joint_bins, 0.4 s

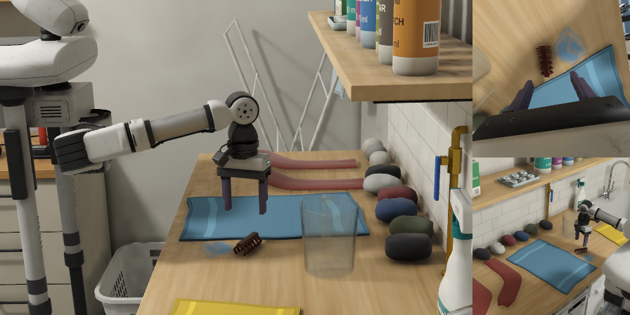R joints 83 104 -78 94 -74 101 -58, 664 -291 97, 0 1 -100, -95 33 1, 72. Torso joints 568. Camera 747 -1778 628, -6 96 -27, 100 6 -4

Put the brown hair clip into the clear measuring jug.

127 123 119 121 120 122 135 167 128
